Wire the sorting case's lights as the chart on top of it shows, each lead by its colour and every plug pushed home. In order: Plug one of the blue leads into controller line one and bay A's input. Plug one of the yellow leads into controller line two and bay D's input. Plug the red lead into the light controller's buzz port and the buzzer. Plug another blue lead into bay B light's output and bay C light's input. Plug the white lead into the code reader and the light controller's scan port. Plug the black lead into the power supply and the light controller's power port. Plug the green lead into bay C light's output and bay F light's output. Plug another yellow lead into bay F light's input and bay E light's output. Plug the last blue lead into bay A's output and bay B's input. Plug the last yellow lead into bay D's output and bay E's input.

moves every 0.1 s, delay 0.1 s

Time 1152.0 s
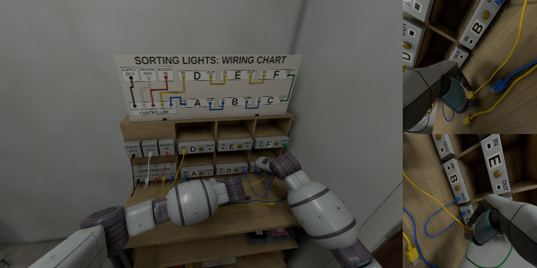C530 R593648395550582527457496590003t521540653i524572655m509556579e621643261 L512674378457590499513505401014t521466653i523418655m509445593e430624311 E500529

L500501500
hold
hold
L500501501
L500502501
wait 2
Lt501498500i500501500
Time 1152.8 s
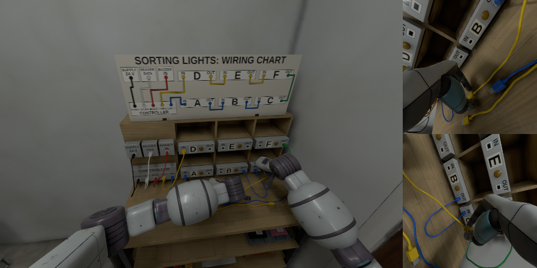C530 R593648395550582527457496590003t521540653i524572655m509556579e620643261 L512674378457590499513505401014t520466653i523418655m509445593e431624311 E500529

Lt501495500i500504500
hold
Lt501494500i500504500
Lt501494500i500505500
Lt501494500
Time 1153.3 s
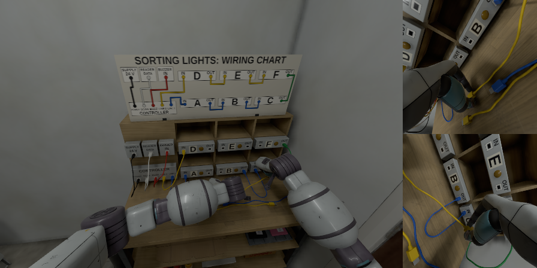C530 R593648395550582527457496590003t521540653i524572655m509556579e621643261 L512674378457590499513505401006t520461654i524423655m509445593e431624311 E500529

Rt500506499i501494498 Lt502494500i501505500
Lt502498500i500501500
Lt502494498i501505498m500500499
Lt502489497i501509497m500501496
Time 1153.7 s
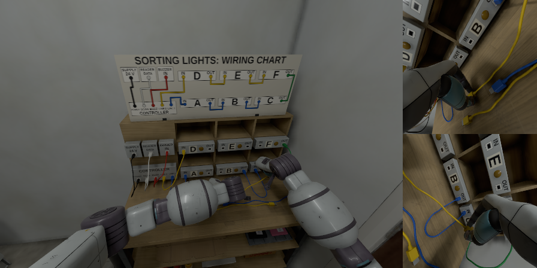C530 R593648395550582527457496590003t521540653i525572655m509556579e620643261 L512674378457590499513505401003t520459654i524426655m509445593e431624311 E500529

Lt503486496i502512496
Lm500500496
Li502512496m500500496
Lt503487496m500500496
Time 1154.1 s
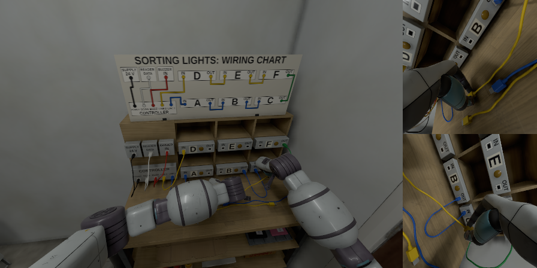C530 R593648395550582527457496590003t521540653i525572655m509556579e621643261 L512674378457590499513505401001t520458653i524427654m509446587e431624311 E500529

Lm500500496
Re495503499
Re485511498 Lm500500496
Re474518498
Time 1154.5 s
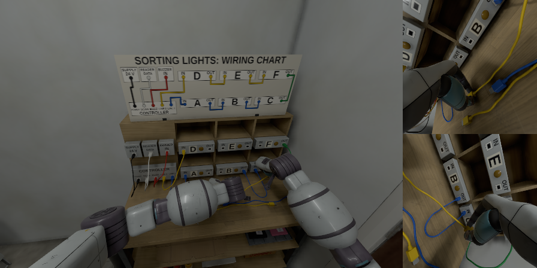C530 R593648395549582528457496590003t521540653i525572655m509556579e618645261 L512674378457590499513505401001t520457653i524427654m509446583e430624311 E500529

Re469520499 Lt502491498i501508498m500500496
Rt501507498e467519500 Lt503490497i502510497m500499497
Rt501506498e465518500 Lt503489497i502511497
Rt501507498i501493498e464517501 Lt503487496i502513496m500499499
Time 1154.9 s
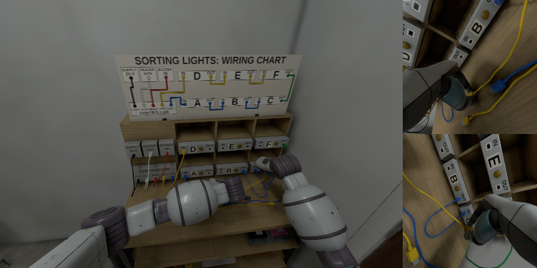C530 R593648395549583528457496590003t521541653i525572655m509556579e604654261 L512674378457590499513505401001t520457653i524426655m509445579e431624311 E500529

Rt501508498i501491497e463515502
Rt501507498i501493498m500500499e462514503
Rt501508498i501491497e462512503 Li502512496
Rt501510497i501490497e462510504
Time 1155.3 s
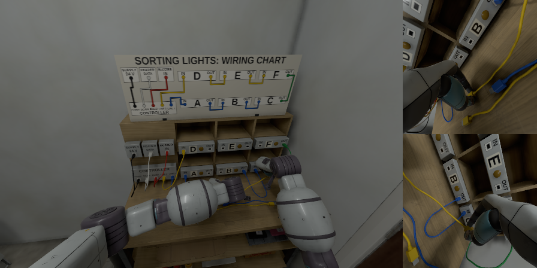C530 R593648395549583528457495590003t521541653i525572655m509556579e588659262 L512674378457590499513505401001t520457653i524427655m509444578e431624311 E500529

Rt501511497i501489496e461508505
Rt501510497i501490497e461507505
Rt501508498i501492497e471504504
Rt502510497i502490496
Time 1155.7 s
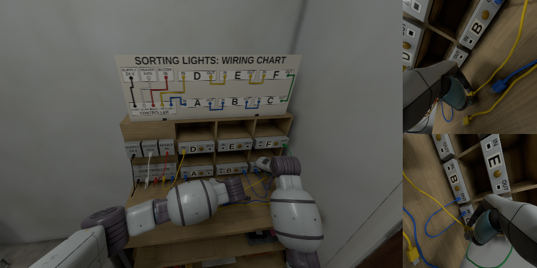C530 R593648395549583528457496590003t521541653i524572655m509556578e574662264 L512674378457590499513505401001t520457653i524427655m509444578e431624311 E500529

Rt501507498i501493498
Rt501505499i501494499
Rm500500501
hold
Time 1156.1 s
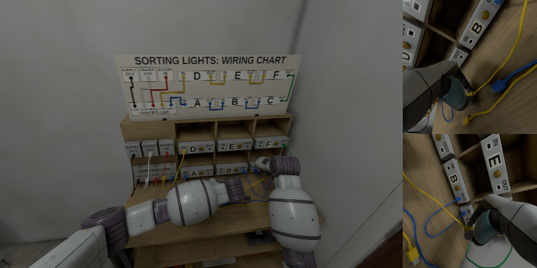C530 R593648395550582527457496590003t521540653i524572655m509556579e573662264 L512674378457590499513505401001t520457653i524427655m509444578e431624311 E500529

Ri501494498
Lt503487496i502513496
R500499500500499500500e508499499
R499497500500498500500e516498498 L500499500t503486496
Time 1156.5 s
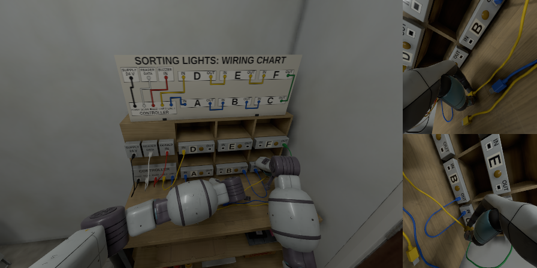C530 R593648395550582528457496590003t521540653i524572655m509556579e574662264 L512674378457590499513505401001t520457653i525427655m509444578e431624311 E500529

R499494500500496500500e521497499 L500498500
R498492500500494501500e520496500 L501496501t503488497i501512496
R498489500500493501500t502508498i501493498 L501495501t502492498i500508498
R497486499500491500500t502507498i501494498 L502493501t502494499i500506499
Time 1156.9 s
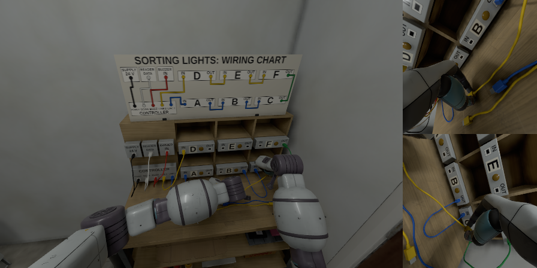C530 R592644395547582532450496587003t521540653i524572655m509556579e582660264 L512673378457590499513505401002t520458653i524426655m509444578e431624311 E500529

R496485499500489500500t501506498i500495498 L502493500i501506498m500500501
R497485500500488501500t501507498i501494498 L502492500
R497484500500488501500t501508498i501492498 L502492500500501500500
R497485500499488501500t501509498i501491497m500500499 L505492502501501500500
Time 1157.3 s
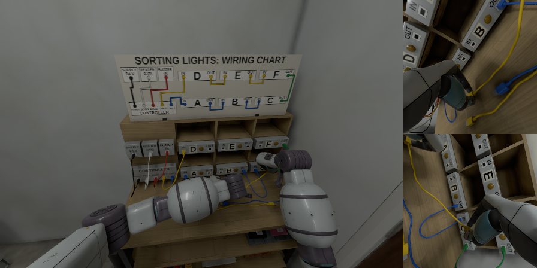C530 R590637395541582539436495577003t521541653i524572655m509556579e588657266 L513670378457590499513505401002t521458654i524426655m509444579e431623312 E500529

R498487502499488501500t501511497i501489496 L509491505501502501500
R499489505499488501500t501512497i502488496 L514490508502504501500e509490509
R500491507499488501500t502514496i502487496 L518490511502506502500
R500491507499488501500 L519489513503506502500
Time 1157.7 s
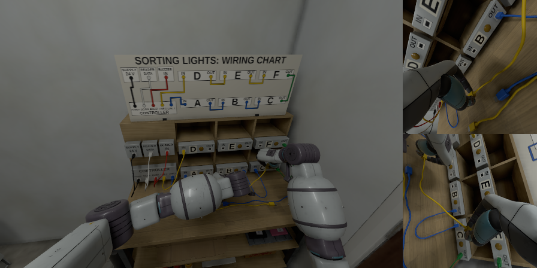C530 R589632397534583545424496565002t521541653i524572655m509556579e594653270 L518665382456590504507508401002t521458654i524426655m509444579e435619315 E500529

R500490507499488501500t502513496 L519489513503506501500
R499491507499487501500 L519489512503506501500
R499490507499487501500 L519490512503506501500
R499492507499488501500 L520491512503506502500
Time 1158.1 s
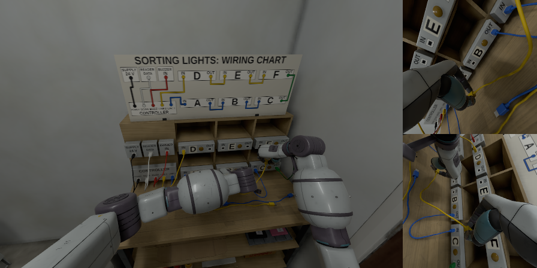C530 R588628400524584549413496550002t521541653i524572655m509556578e600648275 L526661387455588511499512401002t521458654i524426655m509444579e441616318 E500529

R500491507499488501500e505488513 L520490512503507502500
R500492506499489501500 L520490512503507501500
R500493505500492501500 L521490512503507501500t501492497i501508498e512489507
R500497503499494501500 L522492513504507502500t501493498i501507498
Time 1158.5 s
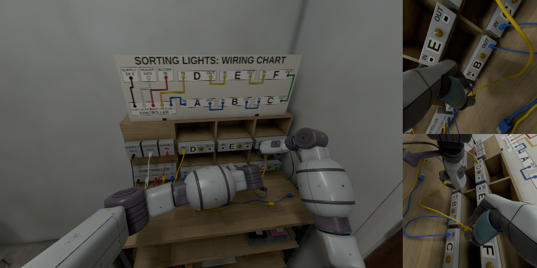C530 R588625403516584552407496536002t521541653i524572655m509556578e602644280 L535657393453586519489516402002t521458653i524426655m509444579e447612321 E500529

Rt502511497i502488496 L524492515504508502500
Rt501507498i501492497 L525492516504508501500t501491498i501508498
R500501500t501505499i501495498 L525492516504508501500t501490497i501510497
Rm500500501 L525493515504508502500t502488497i502511497m500500499e516488505
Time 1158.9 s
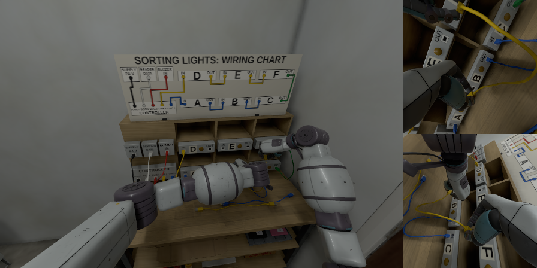C530 R588625403514585551406495534003t521541653i524572655m509556578e602643281 L546653400454584529477521405002t520458653i524426655m509444579e455608323 E500529

L524493516504508502500t502487496i502513496
L523494515504508502500t502486496i502514496
L521496513503508501500
L518496511503507501500
